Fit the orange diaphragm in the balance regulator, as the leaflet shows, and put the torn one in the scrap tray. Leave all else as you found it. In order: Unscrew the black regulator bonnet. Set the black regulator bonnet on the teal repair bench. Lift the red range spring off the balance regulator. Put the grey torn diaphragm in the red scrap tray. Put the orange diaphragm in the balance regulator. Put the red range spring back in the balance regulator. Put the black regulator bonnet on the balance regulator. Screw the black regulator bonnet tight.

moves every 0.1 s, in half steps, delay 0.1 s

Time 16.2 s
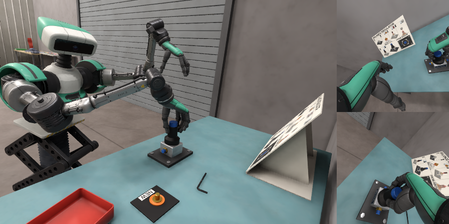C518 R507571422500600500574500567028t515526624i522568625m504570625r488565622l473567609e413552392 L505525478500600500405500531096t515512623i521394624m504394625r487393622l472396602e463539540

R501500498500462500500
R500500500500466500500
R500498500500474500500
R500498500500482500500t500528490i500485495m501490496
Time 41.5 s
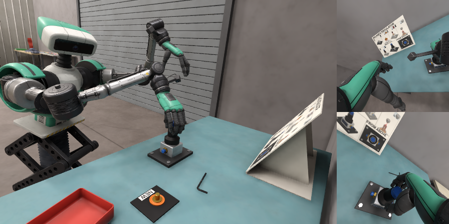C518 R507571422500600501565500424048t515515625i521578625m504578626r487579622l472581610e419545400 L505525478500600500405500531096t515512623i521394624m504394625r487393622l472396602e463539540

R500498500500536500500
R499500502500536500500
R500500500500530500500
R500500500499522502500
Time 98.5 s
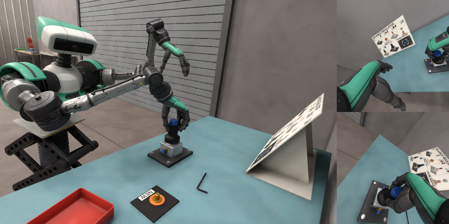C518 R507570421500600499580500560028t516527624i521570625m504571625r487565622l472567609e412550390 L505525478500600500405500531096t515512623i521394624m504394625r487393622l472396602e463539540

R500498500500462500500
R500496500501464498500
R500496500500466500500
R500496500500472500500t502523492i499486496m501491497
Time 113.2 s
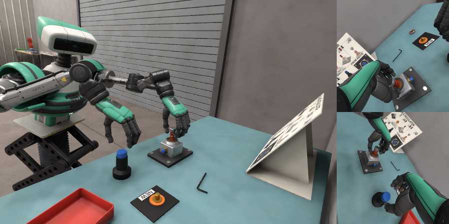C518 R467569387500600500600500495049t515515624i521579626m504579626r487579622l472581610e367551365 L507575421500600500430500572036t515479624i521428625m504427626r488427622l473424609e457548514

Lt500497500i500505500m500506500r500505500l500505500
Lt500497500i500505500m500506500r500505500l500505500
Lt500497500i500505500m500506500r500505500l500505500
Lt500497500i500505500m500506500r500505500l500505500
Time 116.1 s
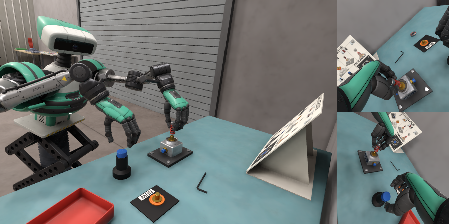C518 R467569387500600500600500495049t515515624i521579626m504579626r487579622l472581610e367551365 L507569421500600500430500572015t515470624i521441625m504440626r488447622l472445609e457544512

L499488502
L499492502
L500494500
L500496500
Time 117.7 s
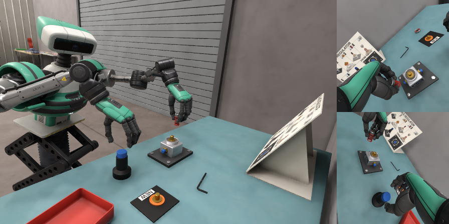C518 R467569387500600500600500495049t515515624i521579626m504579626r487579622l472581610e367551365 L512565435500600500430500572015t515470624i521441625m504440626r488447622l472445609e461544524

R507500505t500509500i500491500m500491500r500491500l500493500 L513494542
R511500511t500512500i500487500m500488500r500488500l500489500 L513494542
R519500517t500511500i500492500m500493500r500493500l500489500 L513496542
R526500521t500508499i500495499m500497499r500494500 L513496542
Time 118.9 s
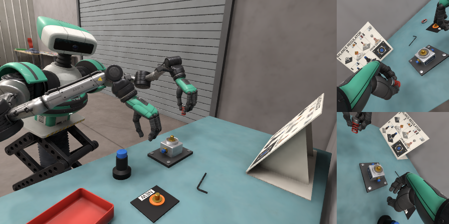C518 R485569403500600500600501495018t515531624i521563625m504564625r487565622l472568610e387553371 L520562462500600500430500572015t515470624i521441625m504440626r488447622l472445609e463547546

R539500536 L513496542
R541500536 L514496540
R542502535 L511496537
R540500534 L509494530
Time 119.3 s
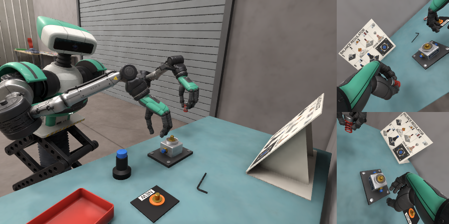C518 R494570411499600500600501495021t515529625i521565625m504565626r487565622l472568610e397552377 L523562471500600500430500572015t515470624i521441625m504440626r488447622l472445609e463548551

R539498536 L506494522
R539500536 L505496515
R535502532 L501498509t501490497i499504499
R529500525
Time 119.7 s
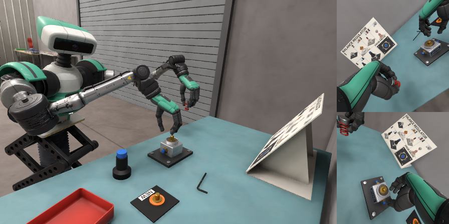C518 R503570418499600500600501495021t515529625i521565625m504565626r487565622l472568610e406551384 L525561476500600500430500572015t515470624i521441625m504440626r488447622l472445609e462548554

R520498519
R513498512
R506500507
hold
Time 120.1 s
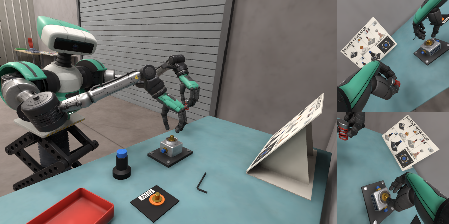C518 R507570422500600500600500495021t515529625i521565625m504565626r487565622l472568610e410551388 L525561476500600500430500572015t516470624i521440625m504440626r488447622l472445609e462548555

hold
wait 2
R500502500
R500504500 Lt499491498i500505499
R500508500
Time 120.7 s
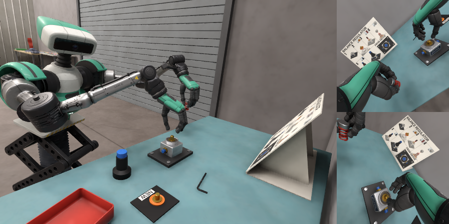C518 R507570422500600500600500495021t515529625i521565625m504565626r487565622l472568610e410551389 L525561476500600500430500572015t516470624i521440625m504440626r488447622l472445609e462548554

R500510500
R500510500
R498510499
R498510499e496498494
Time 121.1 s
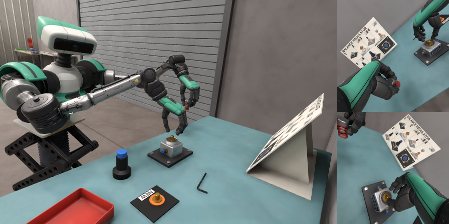C518 R507572422500600500600500495021t515529625i521565625m504565626r487565622l472568610e410552389 L525561476500600500430500572015t516470624i521440626m504440626r488447622l472445609e462548554

R498512499
R500510500
R500510500 L500498500
R500510500
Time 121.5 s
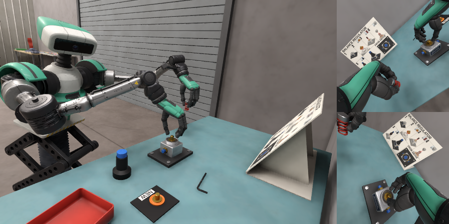C518 R507575422500600500600500495021t515529625i521565625m504565626r487565622l472568610e410552388 L525561476500600500430500572015t516470624i521440626m504440626r488447622l472445609e462548554

R500510500
R499510502
R497510501
R498508499
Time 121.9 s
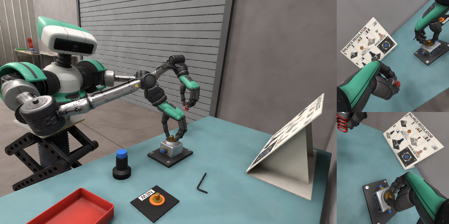C518 R507577422500600500600500495021t515529625i521565625m504565626r487565622l472568610e409553388 L525561476500600500430500572015t516470624i521440626m504440626r488447622l472445609e462548554

R500504500
R499502502
R499500502
hold
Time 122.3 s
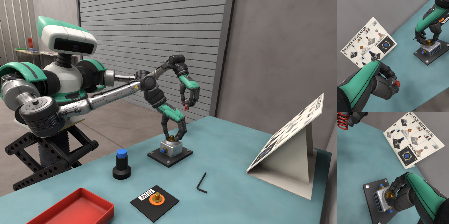C518 R507579422500600500600500495021t515529625i521565625m504565626r487565622l472568610e409554387 L525561476500600500430500572015t516470624i521440626m504440626r488447622l472445609e462548554

hold
Rt500504500i500497500m500496500r500496500l500495500
Rt500506500i500495500m500494500r500494500l500494500
Rm500494500l500494500
Rt500505500i500495500r500494500l501494500
Rt500500499i500495500m500499499r500494500l501494500
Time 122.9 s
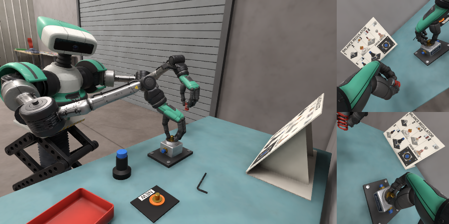C518 R507579422500600500600500495013t515533625i521561625m504561626r487560622l472562610e409554387 L525561476500600500430500572015t516470624i521440626m504440626r488447622l472445609e462548554

Ri500495500r500494500l500494500
Ri500495500r500494500l500494499 Lt499490497
Ri500495500
Ri500498500r500499500l500499500
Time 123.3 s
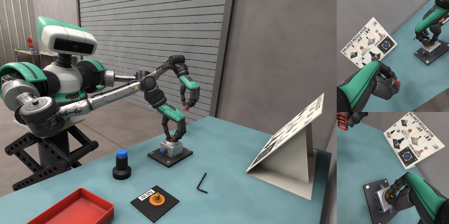C518 R507579422500600500600500495011t515532624i521555626m504561626r487552622l472554609e409554387 L525561476500600500430500572015t515470624i521440626m504440626r488447622l472445609e462548554

Rt501505499i500498498m500498499
Rt501508498i499497498m500497499
Rt501504499i500498498m500499499
Ri500499500m500499500
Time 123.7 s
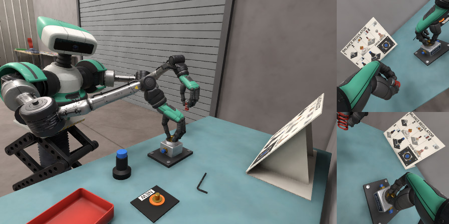C518 R507579422500600500600500495007t515535624i521554625m504559625r487552622l472554609e409554387 L525561476500600500430500572015t515470624i521440626m504440626r488447622l472445609e462548554

Rt500502500i500498500
Rt500503500
Rt500504499
Rt500505499i500497499m500498499r500498500l500499500
Rm500497499
hold
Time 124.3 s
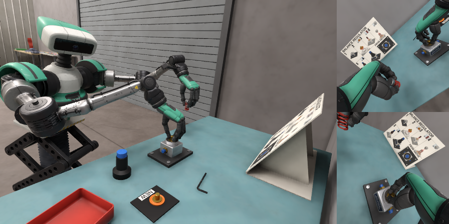C518 R507579422500600500600500495005t516536624i521553625m504559625r487551622l472553610e409554387 L525561476500600500430500572015t515470624i521440626m504440626r488447622l472445609e462548554

hold
R498496499i499497499l501499500
R498494499
R500490500
R500486500
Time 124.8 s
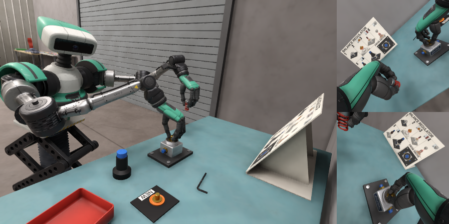C518 R507578422500600500600500495005t515536624i521553625m504558625r487550622l473552610e409554387 L525561476500600500430500572015t515470624i521440626m504440626r488447622l472445609e462548554

R500484500
R500482500
R498482499
R498482499
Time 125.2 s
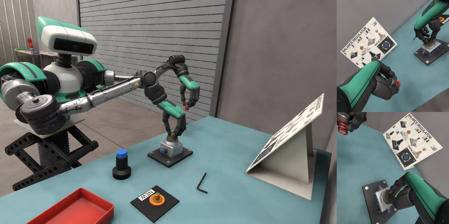C518 R507575422500600500600500495005t515536624i521552625m504558625r487550622l473552609e410553388 L525561476500600500430500572015t515470624i521440626m504440626r488447622l472445609e462548554

R500482500
R500480500
R497480501
R497482501
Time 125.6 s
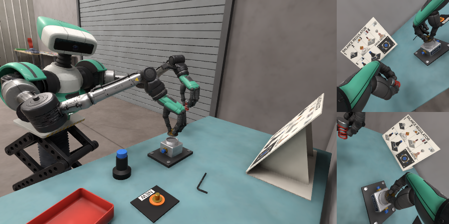C518 R507571422500600500600500495005t515536624i521552625m504558625r487550622l473552609e410551388 L525561476500600500430500572015t515470624i521440626m504440626r488447622l472445609e462548554

R499484502
R500486500
R500490500t499505498
R500494500
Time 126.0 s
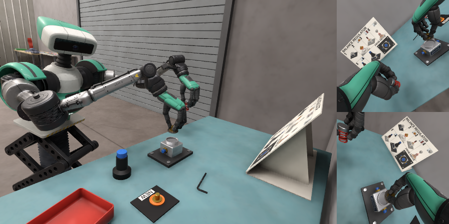C518 R507568422500600500600500495005t515536624i521552625m504558625r487550622l473552609e411550389 L525561476500600500430500572015t515470624i521440626m504440626r488447622l472445609e462548554

hold
hold
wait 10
R498498499
R494496493
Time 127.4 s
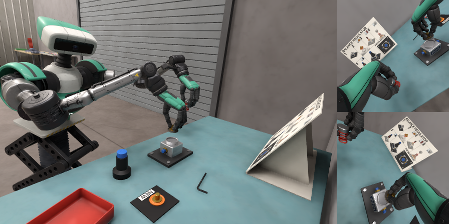C518 R507568422500600500600500495004t515536624i521552625m504559625r487550622l473552609e411549389 L525561476500600500430500572015t515470624i521440626m504440626r488447622l472445609e462548554

R488496482500502500500
R482498471500504500500
R477498462500504500500
R471496454500504500500
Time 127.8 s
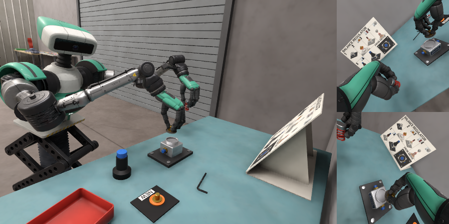C518 R505567418500600500600500494004t515536623i521552625m504559625r487550622l473552609e409550386 L525561476500600500430500572015t515470624i521440626m504440626r488447622l472445609e462548554

R468496446500504500500e464498468
R465498442500506500500
R465496442500506500500
R465498442499506502500
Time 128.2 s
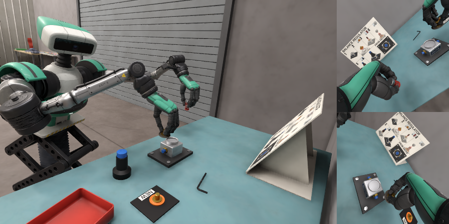C518 R499567407500600500600500490004t515536623i521552625m504559625r487550622l473552609e401550380 L525561476500600500430500572015t515470624i521440626m504440626r488447622l472445609e462548554

R468496441500506500500
R466498441500506500500
R463498442499504502500
R463496442499506502500 Lt501490498i500505498
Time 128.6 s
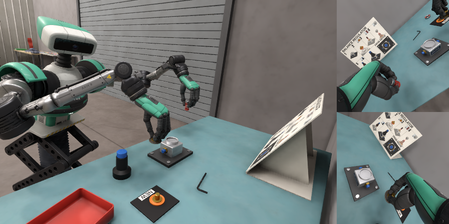C518 R492567394500600500599500486004t515536623i521552625m504559625r487550622l473552609e392551374 L525561476500600500430500572015t515470624i521440626m504440626r488447622l472445609e462548554

R465496442500506500500
R465498442500506500500e458492481
R463498442500506500500
R463500442500504500500
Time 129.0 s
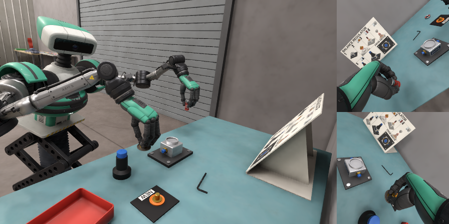C518 R484566381500600500598500481004t515536623i521552625m504559625r487550622l473552609e383551369 L525561476500600500430500572015t516470624i521441625m504440626r488447622l472445609e462548554

R463502444500504500500t501504499m500496499
R462504445500506500500
R460504445
R460506445500504500500
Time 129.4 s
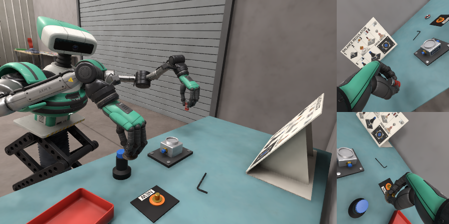C518 R477567370500600500598500478004t515536624i521552625m504558625r487550622l473552609e374551366 L525561476500600500430500572015t516470625i521441625m504440626r488447622l472445609e462548554

R459506447502506501500
R461506447
R461506447500504500500
R459508447499504502500
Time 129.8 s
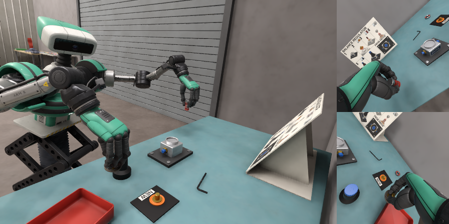C518 R468568357500600501597500475004t515536624i521552625m503558625r487550622l473552609e365550365 L525561476500600500430500572015t516470625i521441625m504440626r488447622l472445609e462548554

R459508448499504502500
R460508449500506500500
R461512452
R468520461498504499500
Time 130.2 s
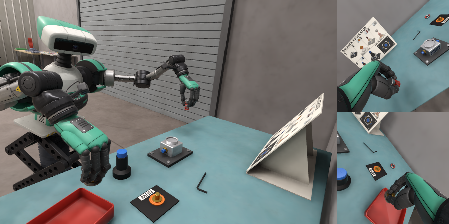C518 R459570346499600500596501471004t515536624i521552625m503558625r487550622l473552609e357549364 L525561476500600500430500572015t516470625i521441625m504440626r488447622l472445609e462548554

R477532471
R486544481
R491554490t499505499
R495552496
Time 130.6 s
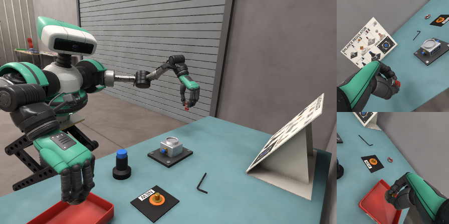C518 R454577339500600500595500470004t515536624i521552625m503558625r487550622l473552609e351549364 L525561476500600500430500572015t516470625i521441625m504440626r488447622l472445609e462548554

R496546498
R498534499
R500524500
R499512502
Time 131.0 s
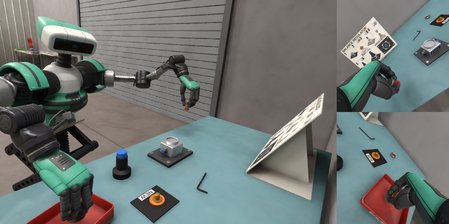C518 R453587338500600500595500470004t515536624i521552625m503558626r487550622l473552609e348550364 L525561476500600500430500572015t516470625i521441625m504440626r488447622l472445609e462548554

hold
hold
R500498500
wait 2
R500500500
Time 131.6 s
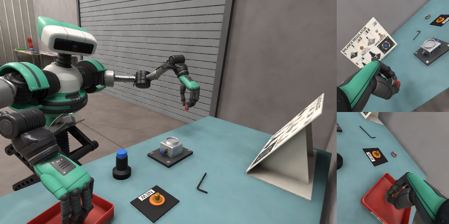C518 R453589338500600500595500470004t515536624i521552625m503558626r487550622l473552609e348550364 L525561476500600500430500572015t516470625i521441625m504440626r488447622l472445609e462548554

R500502500
R500504500
R499504502
R499504502
R498504499
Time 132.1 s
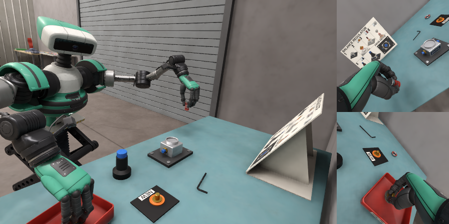C518 R453590338500600500595500470004t515536624i521552625m503558626r487550622l473552609e348550364 L525561476500600500430500572015t516470625i521441625m504440626r488447622l472445609e462548554

R498506499
R500506500
R500506500i500499500m501496498
R500506500 Lt499490497i499504499
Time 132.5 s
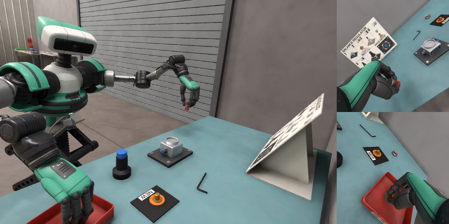C518 R453591338500600500595500470004t515536624i521552625m503558626r487550622l473552609e348550365 L525561476500600500430500572015t516470625i521441625m504440626r488447622l472445609e462548554

R497504501
R499504502
R500502500
R500502500
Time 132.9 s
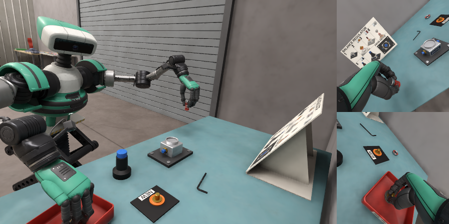C518 R453593338500600500595500470004t515536624i521552625m504558625r487550622l473552609e348550365 L525561476500600500430500572015t515470624i521440626m504440626r488447622l472445609e462548554

hold
hold
R500500500
hold
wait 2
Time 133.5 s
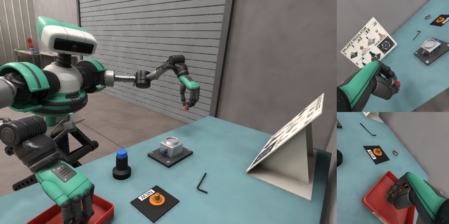C518 R453593338500600500595500470004t515536624i521552625m504558625r487550622l473552609e348550365 L525561476500600500430500572015t515470624i521440626m504440626r488447622l472445609e462548554

hold
hold
R500502500
hold
R500498500
hold
hold
Rt500506499
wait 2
Rt500505498m500497499
Rt500502500m500499500
Rt500499500i500501500m500501500
Rt500498500r500502500l500502500
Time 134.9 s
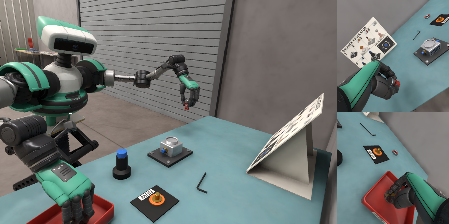C518 R453593338500600500595500470006t515535625i521552625m504559626r487550622l473552609e348550365 L525561476500600500430500572015t515470624i521440626m504440626r488447622l472445609e462548554

Rt500498500i500502500m500502500r500503500l500503500
Rt500497500i500503500m500502500r500504500l500504500
Rt500495500i500507500m500505500r500506500l500506500
Rt500491500i500514500m500510500r500513500l500515500
Rt500493500m500507500l500513500
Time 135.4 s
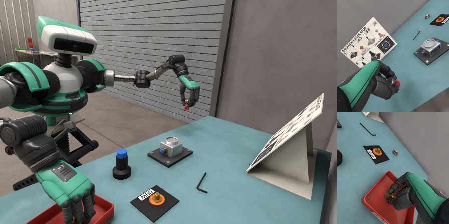C518 R453593338500600500595500470012t515532625i521556625m504561626r487555622l473556609e348550365 L525561476500600500430500572015t515470624i521440626m504440626r488447622l472445609e462548554

Rr500509500l500510500
Rr500506500
hold
Rr500502500
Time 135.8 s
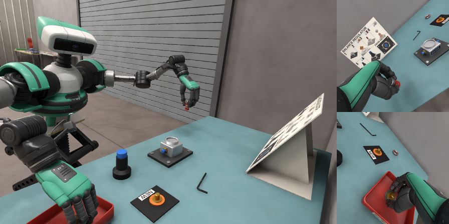C518 R453593338500600500595500470028t515525625i521568625m504568626r487568622l473570610e348550365 L525561476500600500430500572015t515470624i521440626m504440626r488447622l472445609e462548554

R497496501
R497490501
R500484500
R500480500
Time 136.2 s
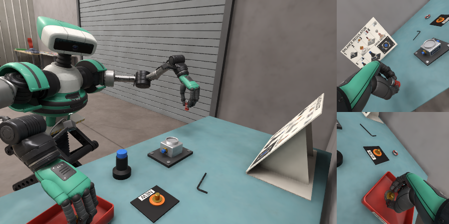C518 R453592338500600500595500470028t515525625i521568625m504568626r487569622l473570610e348550365 L525561476500600500430500572015t515470624i521440626m504440626r488447622l472445609e462548554

R501476503
R503470503
R507468503
R509468504
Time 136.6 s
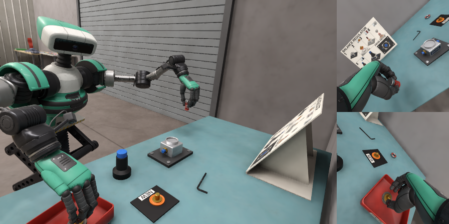C518 R454586338500600500595500470028t515525625i521568625m504568626r487569622l473570610e349550364 L525561476500600500430500572015t515470624i521440626m504440626r488447622l472445609e462548554

R508474506
R508478506
R507484503
R506488502
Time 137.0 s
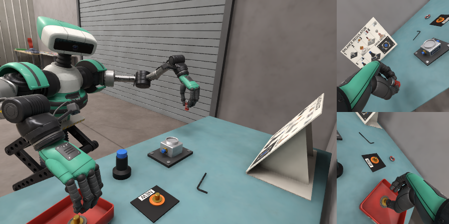C518 R456581339500600500595500470028t515525625i521568625m504568626r487569622l473570610e352550364 L525561476500600500430500572015t515470624i521440626m504440626r488447622l472445609e462548554

hold
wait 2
Ri500502501
Rt500493501i499510502m500494496r501496498
Rt500480502i498523502m501479478r501482487l502489496
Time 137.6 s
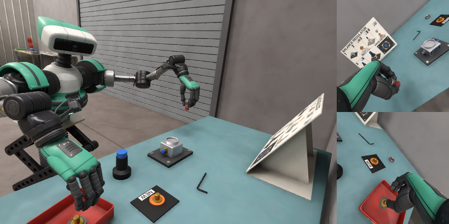C518 R456580340500600500595500470028t515525625i521568625m504568626r487569622l473570610e353550364 L525561476500600500430500572015t515470624i521440626m504440626r488447622l472445609e462548554

Rt500469499i495528499m502477463r502470466l506472480
Rt500471497i495527496m503485461r502476456l507469461
Rm501496472r501490462l503482460
Rt500491498m500498489r500501481l501496474
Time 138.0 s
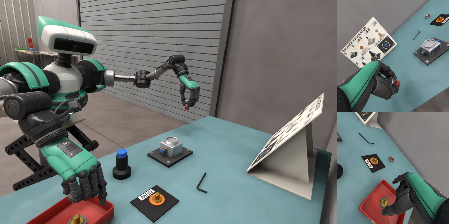C518 R456580340500600500595500470060t515496625i516598626m506544589r489540589l478542589e353550364 L525561476500600500430500572015t515470624i521440626m504440626r488447622l472445609e462548554

Rm500499494r501500494l500501488
Rr501500498l500501495
Rt500502501i500493502r500500496l500501497
R504498502t500507502i500488502
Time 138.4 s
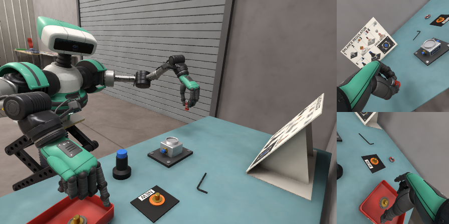C518 R456580340500600500595500470072t515488623i515606624m506543575r490539570l479539561e353550364 L525561476500600500430500572015t515470624i521440626m504440626r488447622l472445609e462548554

R507498505t500512501i500484501l500500499
R512498507500498500500t500513501i500488500
R518500508500496500500i500490500
R524500510500496500500i500488500
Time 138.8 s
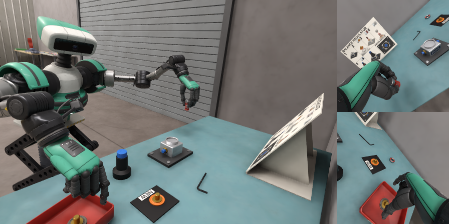C518 R458580341500600500595500470053t514498625i515589625m506543575r490540566l478539560e354551364 L525561476500600500430500572015t515470624i521440626m504440626r488447622l472445609e462548554

R528500511500494500500t500504498i500488500
R529498514500494500500t500508499i500489500
R529498514500494500500t500510500i500488500
R531500515500494500500t500511500i500495500
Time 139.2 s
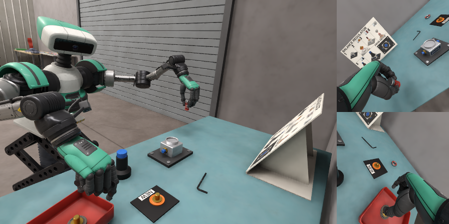C518 R463580342500600500596500474040t515505624i515577625m506543575r490540566l478539560e360553364 L525561476500600500430500572015t515470624i521440626m504440626r488447622l472445609e462548554

R531500515500494500500t500511500i500494500
R531500515501494498500t500510500
R530498512501494498500t500510500
R530498512498496499500t500502500i500495499m500500499
